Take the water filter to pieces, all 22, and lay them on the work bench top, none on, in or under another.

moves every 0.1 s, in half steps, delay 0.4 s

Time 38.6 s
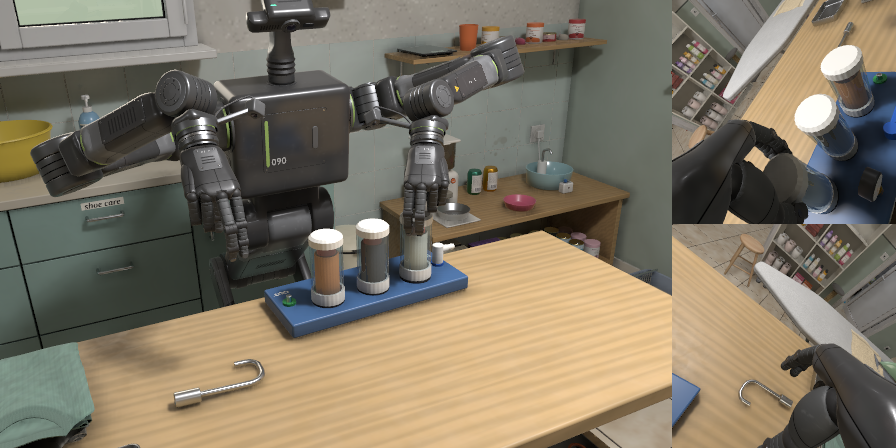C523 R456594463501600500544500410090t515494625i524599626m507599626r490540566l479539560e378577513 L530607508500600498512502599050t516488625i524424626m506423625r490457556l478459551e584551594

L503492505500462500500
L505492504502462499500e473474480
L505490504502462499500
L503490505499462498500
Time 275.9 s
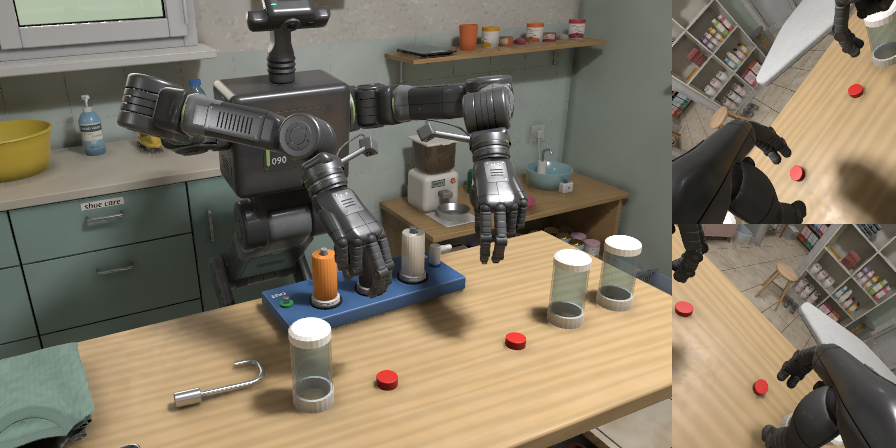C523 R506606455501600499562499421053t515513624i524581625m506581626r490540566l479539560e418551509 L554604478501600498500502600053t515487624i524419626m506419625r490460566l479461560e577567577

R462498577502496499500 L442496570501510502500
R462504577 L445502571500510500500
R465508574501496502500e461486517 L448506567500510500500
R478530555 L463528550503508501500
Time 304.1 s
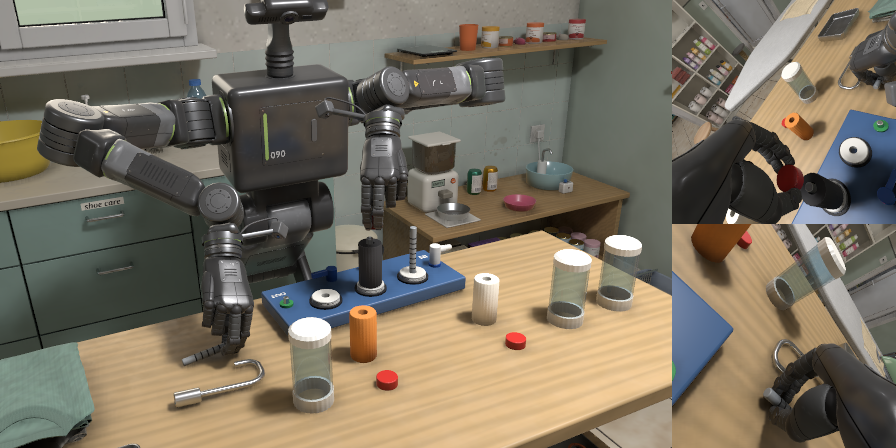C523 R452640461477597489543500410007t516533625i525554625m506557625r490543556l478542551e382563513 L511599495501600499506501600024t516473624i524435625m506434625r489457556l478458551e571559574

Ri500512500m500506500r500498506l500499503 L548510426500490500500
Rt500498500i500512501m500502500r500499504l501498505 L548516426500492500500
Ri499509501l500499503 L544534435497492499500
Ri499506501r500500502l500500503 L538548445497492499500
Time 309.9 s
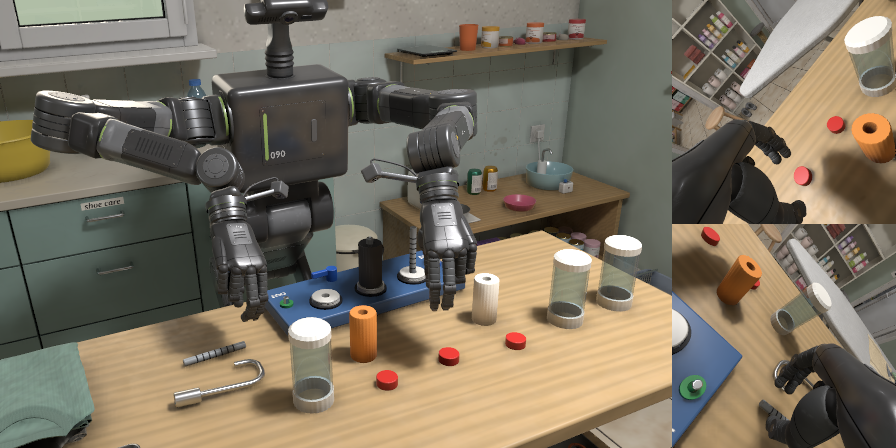C523 R460626469487599492553500415032t515523624i523570625m507571625r490540566l479539560e379559516 L532615462501600498494502600052t515486624i523420625m506420626r490460566l479461559e556571560

R538500541507490492500t501499500i500501500m500501500 L451470581500514500500
R532504533505492493500t500496500i500504500m500504500 L446482584501514502500
R522502527504494495500 L446492584503514501500m500499500e524488523
R512500518e504504498 L452512571503512501500
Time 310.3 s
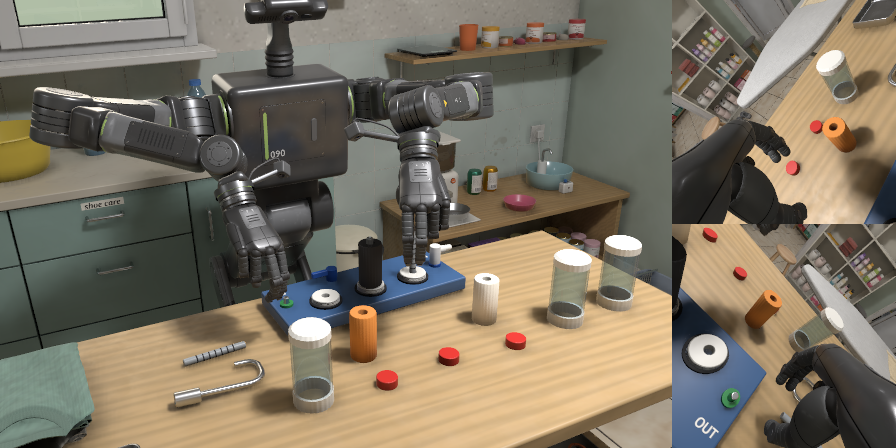C523 R467622478496600497561500421041t514519624i524575625m507575625r490540566l479539560e378557516 L523602476501600498502502600056t515489624i523418625m506417626r490460566l479461559e565564567

Rt500499500 L463536557503510501500
L478548535
L492556518
L497548506
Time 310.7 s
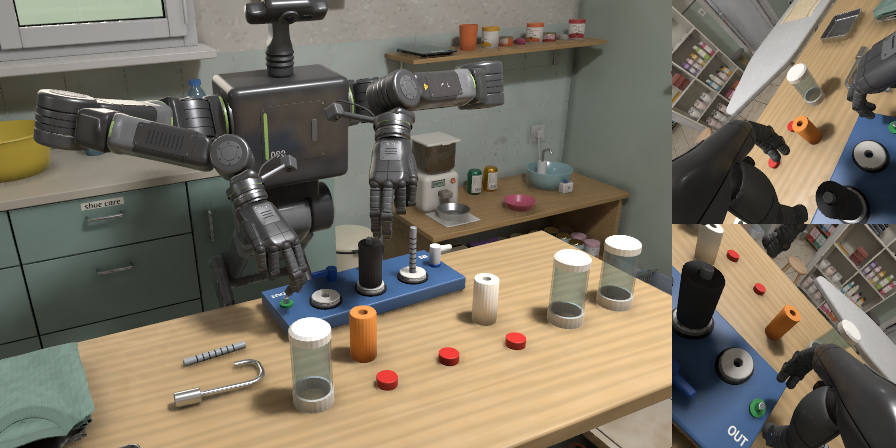C523 R473623484500600500565500424049t515515624i524579625m507579625r490540566l479539560e380558515 L513600492501600498511502599060t515491624i523416625m506416626r490460566l479461559e571560573

L499534503
L499518503
hold
hold
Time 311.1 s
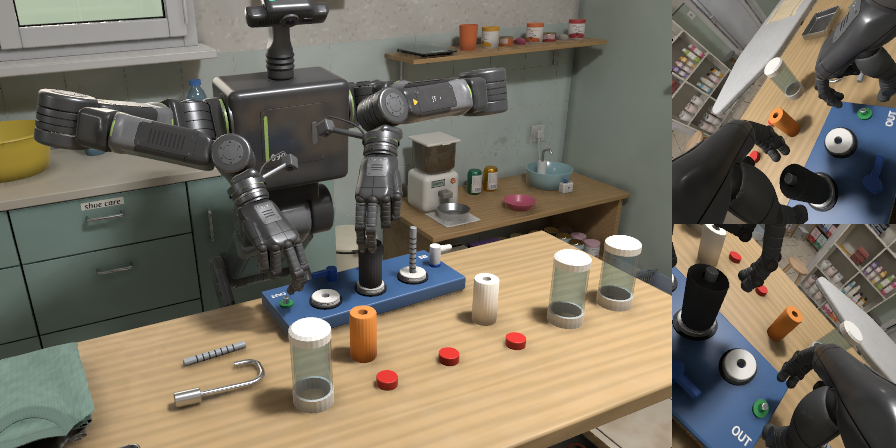C523 R473623485500600500565500424050t515514624i524579625m507580625r490540566l479539560e380558515 L509610498501600498514501599060t515491624i523416625m506416626r490460566l479461559e573563574

hold
hold
Rt500495501i499506502m499492497
Rt500486501i496515501m498478485
Rt500479500i493522500m499468466
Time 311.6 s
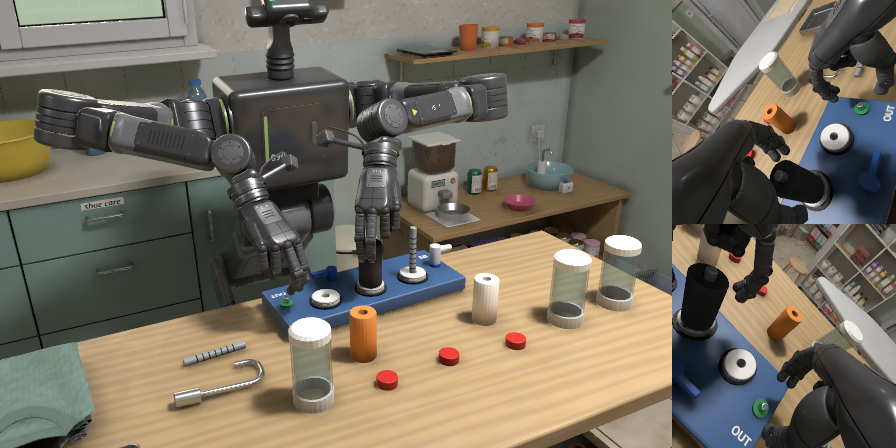C523 R473623485500600500565500424050t515514624i524579625m507580625r490540566l479539560e380558515 L509613498501600499514501599060t515491624i523416625m506416626r490460566l479461559e574566574

Rt500479498i494520497m501473455
Ri495512497m501486469
hold
Rm500499494
hold
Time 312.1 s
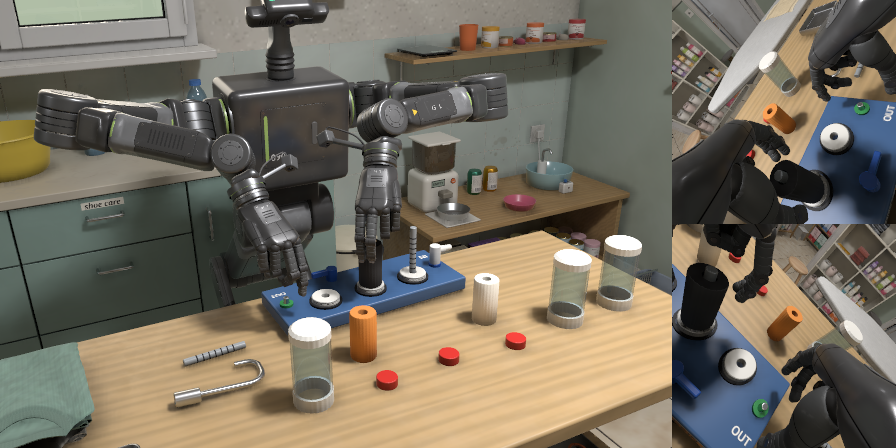C523 R473623485500600500565500424062t515498625i519598626m505551601r490540566l479539560e380558515 L509613498501600499514501599060t515491624i523416625m506416626r490460566l479461559e574566574

hold
Ri500498501m500500499 Li500501500m500501500
Rt500505501i500487502 Lt500495500i500505500m500505500
Rt500511501i500482497
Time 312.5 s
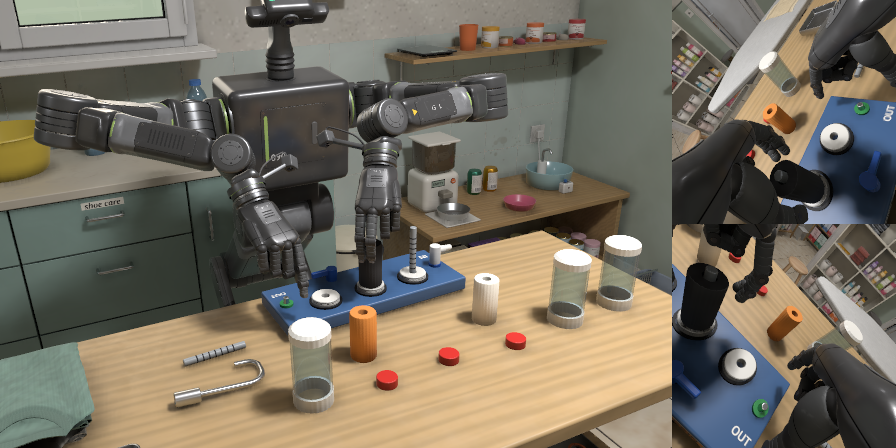C523 R473623485500600500565500424071t515488623i515605623m506543576r490540566l479539560e380558515 L509613498501600499514501599060t515491624i523416625m506416626r490460566l479461559e574566574

Rt500512501 Li500505500m500505500
Rt500511499i500489489 Lt500496500i500505500m500506500
Rt500510493i501489485 Lt500496500i500505500m500506500
Rt500512486i501489488 Lt500496500i500505500m500506500
Rt501511484i501491493 Lt500496500i500505500m500506500
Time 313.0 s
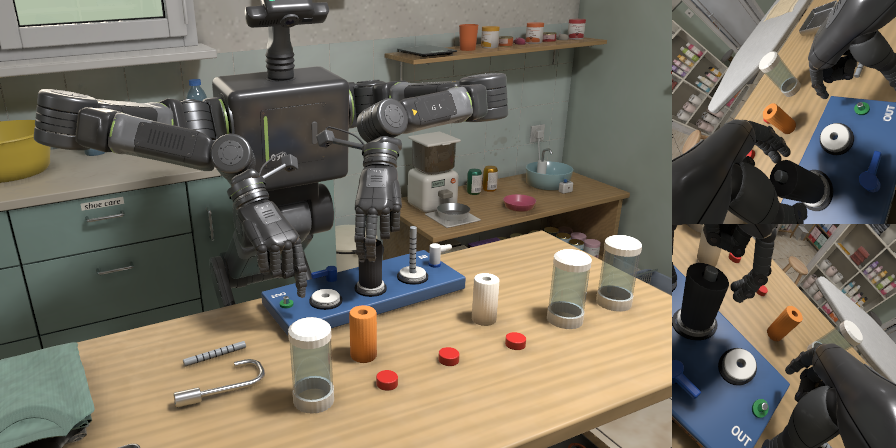C523 R473623485500600500565500424060t515493624i515593625m506543574r490540566l479539560e380558515 L509613498501600499514501599053t515488625i523420625m506420626r490460566l479461559e574566574

Rt501510488i500498499 Lt500496500i500505500m500506500
Rt500505497i500499500 Lt500496500i500505500m500503500
Rt500502500i501496499m500500499r500500499l500500499 Lt500501500i500505500m500500499
Rt500500499i500497500m500501500r500500501l500501500 Li500505500
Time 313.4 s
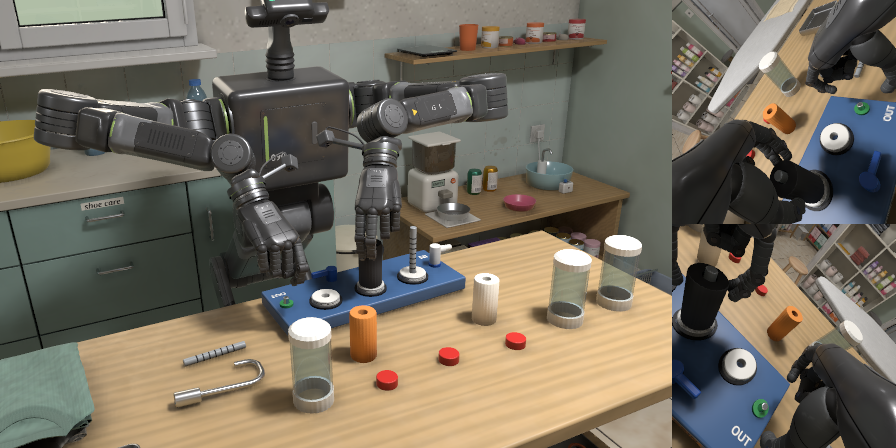C523 R473623485500600500565500424036t515509619i516577609m506543574r490540566l479539560e380558515 L509613498501600499514501599043t515483625i523425625m506426626r490460566l479461559e574566574

Rt500502498i500498500r500500501l500500501 Lt500494499i500502500m500505499r500500499
Rr500500501l500500501 Lt501485497i500503499m500508498r500500497l500500498
Rt500503499 Lt501484497l501500497
Rt501503499i501496499m500499499r500500498l500500499 Li499504499r500500497
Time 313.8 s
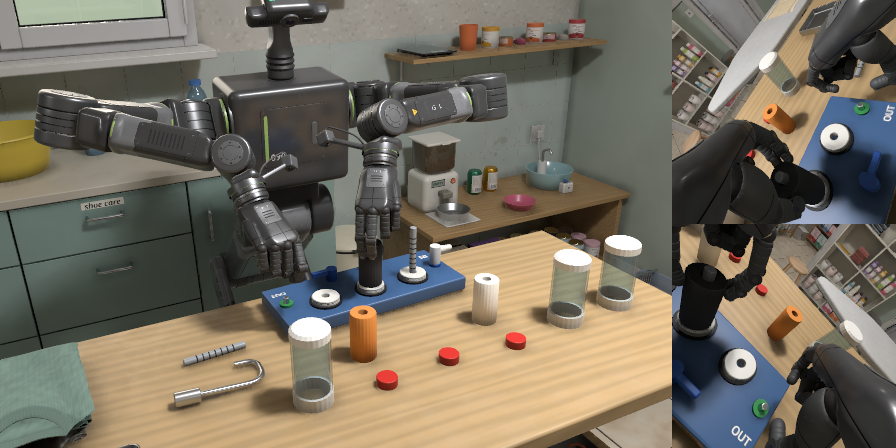C523 R473623485500600500565500424026t516518609i516573608m506543574r490540566l479539560e380558515 L509613498501600499514501599038t515482625i523430626m506429626r490460566l479461559e574566574

Rt501502500i500501500m500499500r500500499 Li499506499m500508498r500500497l501499497
Ri500501500
Rt500501500 Lr500500497l500500498
Lr500499497l500500498
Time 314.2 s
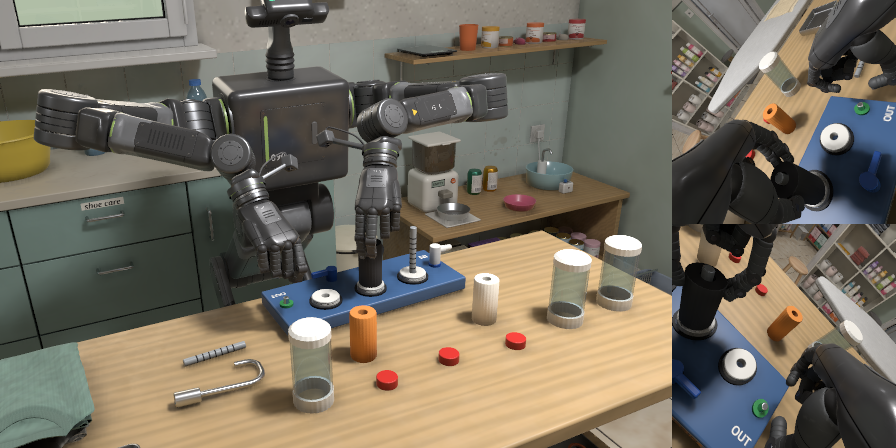C523 R473623485500600500565500424023t516520607i517571608m506544574r490540567l479539560e380558515 L509613498501600499514501599035t515481624i524431625m506430625r490460564l479461558e574566574

hold
Lt501485497i499507498m499509497r500499497l500499498
R501500502 Ll500499498
R502510504 L499494503r500499498
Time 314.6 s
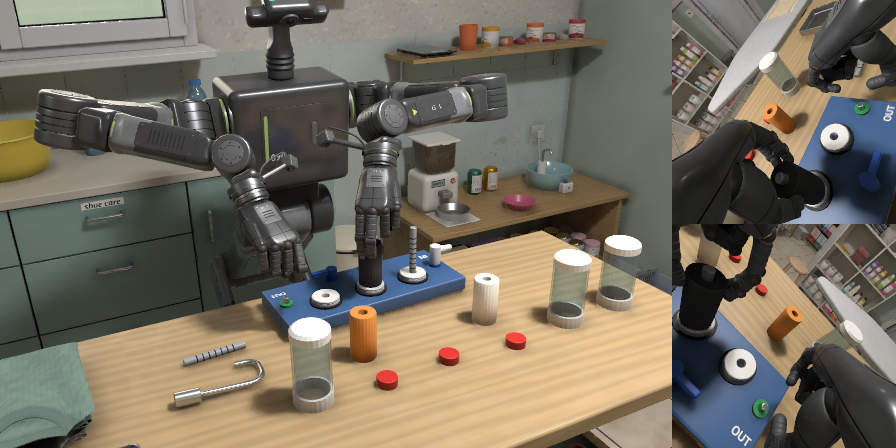C523 R473623485500600500565500424020t517522606i517571607m506543574r490540566l479539559e380558515 L509613498501600499514501599035t515481624i524431626m507430626r490460561l479460555e574566574

R502522504 L499492503t501484497m500509497l500499499
R503530505 L501488502r500499499l500499499
R504532503 L501484502t501483497r500499499
R502532504 L501478502i499507498
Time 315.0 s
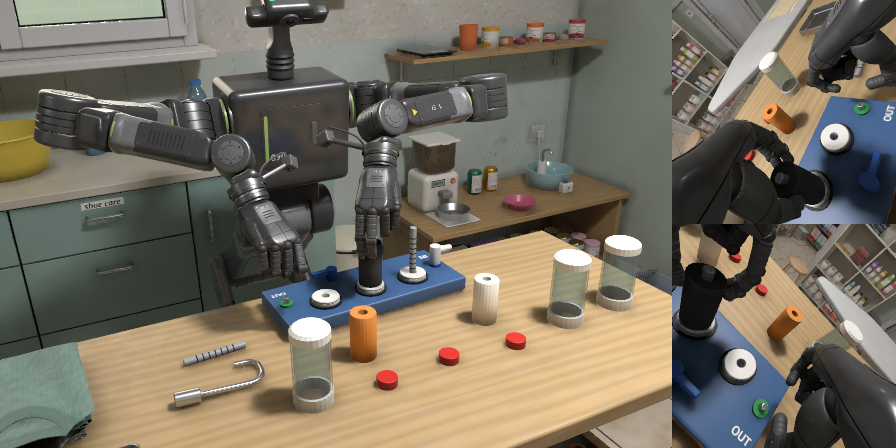C523 R473623485500600500565500424020t517522606i517572607m506543574r490540566l479539559e380558515 L509613498501600499514501599035t515481624i524431625m506430625r490459558l479459552e574566574

R499528503 L502474504
R498522505 L502470504t501482497m500510497
R500516504 L502466504
R502514504 L501462502t501482496i499508498
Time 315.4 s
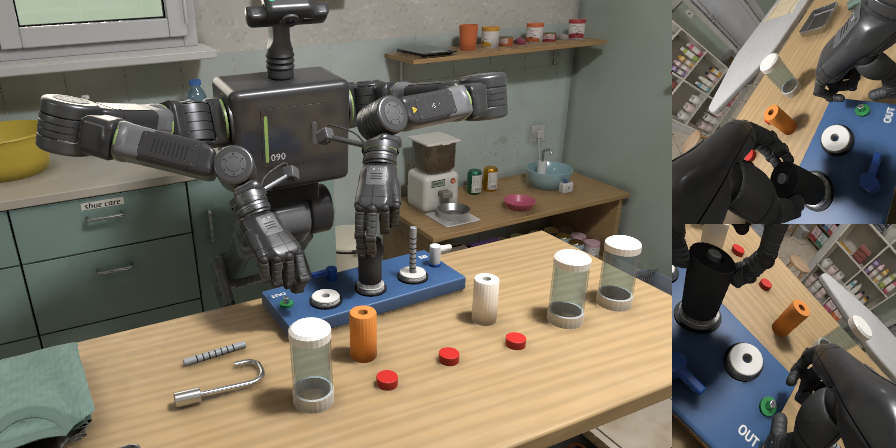C523 R474629485500600500565500424020t517522606i517572607m506543574r490540566l479539559e381560514 L509612498501600499514501599035t515481624i524431625m506430625r490458556l478458551e574565574

R501512502 L501458502
R501508502 L500452500
R501504502 L500450500
R501502502 L500448500e492472502
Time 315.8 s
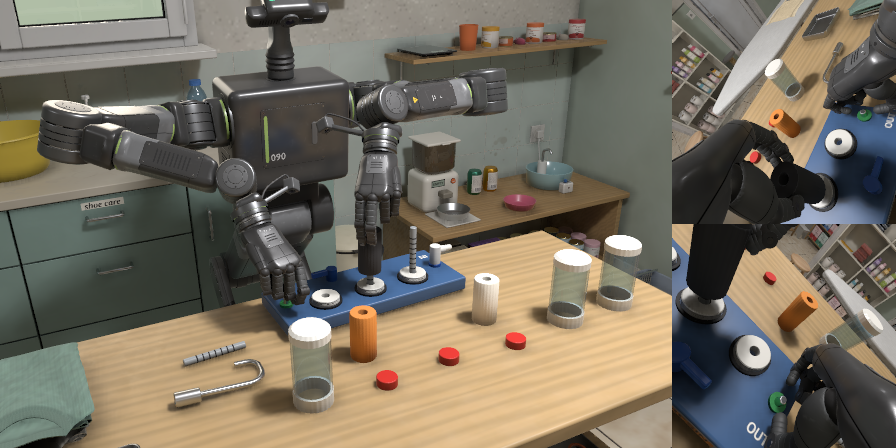C523 R474634485500600500565500424020t517522606i517572607m506543574r490540566l479539559e382563513 L509606498501600499514501599035t516480625i524431625m506430625r490457556l478458551e573563574

R501502502 L500450500
L501454502
L502462504
L502466504
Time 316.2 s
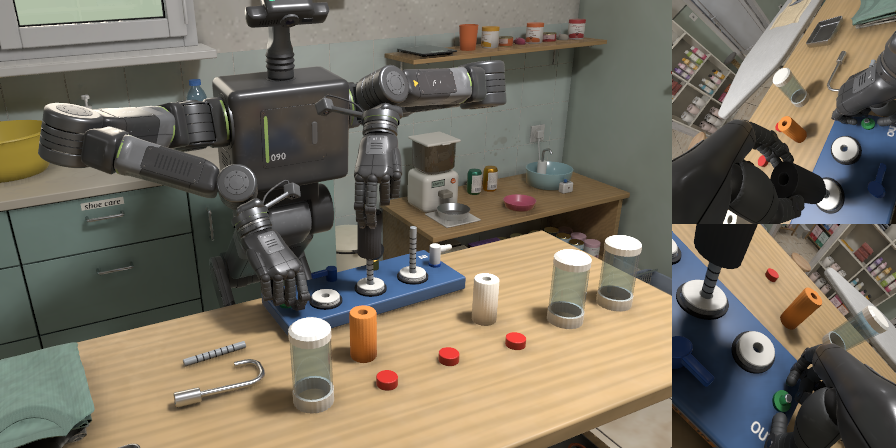C523 R474637485500600500565500424020t517522606i517572607m506543574r490540566l479539559e382564513 L509598498500600499514501599035t516480624i524431625m506430625r490457556l478458551e572559574

L500474504
hold
hold
L502496504
